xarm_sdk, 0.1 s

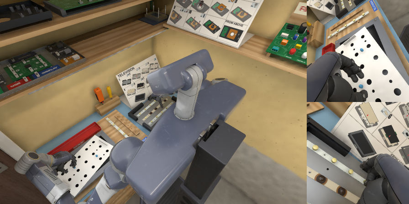R 460 -314 890, 1 0 -100, 100 7 1, 72, tips 15 -12 123, 15 106 124, 6 44 76, -10 40 66, -21 39 59. L 417 389 960, -5 10 -99, -23 97 11, 23, tips 15 -28 125, 24 -66 125, 6 -66 125, -10 -40 66, -21 -39 59. Base. Camera -152 334 1828, 49 -49 -72, -72 -70 -1
right.set_servo_cartesian([460.2, -314.4, 889.8, 179.7, 0.1, 93.8])
right.set_gripper_position(634)
right.move_thumb(14.6, -11.8, 123.1)
right.move_index(15.5, 105.9, 123.6)
right.move_middle(6.3, 43.7, 76.3)
right.move_ring(-9.6, 39.7, 65.6)
right.move_little(-21.3, 38.9, 59.5)
left.set_servo_cartesian([416.8, 389.1, 960.3, 173.6, -1.1, -166.5])
left.set_gripper_position(202)
left.move_thumb(15.5, -27.8, 124.7)
left.move_index(23.9, -65.5, 125.2)
left.move_middle(6.2, -65.7, 125.3)
left.move_ring(-9.9, -40.2, 65.9)
left.move_little(-21.3, -39.2, 59.5)
base.move(0.0, 0.0, 0.0)

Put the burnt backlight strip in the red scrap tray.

right.set_servo_cartesian([460.0, -314.4, 888.0, 179.7, 0.1, 93.8])
right.set_gripper_position(622)
right.move_thumb(15.1, -8.2, 124.0)
right.move_index(15.2, 101.8, 124.6)
right.move_middle(6.3, 43.2, 74.8)
right.move_ring(-9.7, 39.7, 65.4)
right.move_little(-21.1, 39.0, 59.5)
left.set_servo_cartesian([416.8, 389.1, 960.2, 173.6, -1.1, -166.5])
left.set_gripper_position(206)
left.move_thumb(15.5, -27.9, 124.7)
left.move_little(-21.0, -39.4, 58.8)
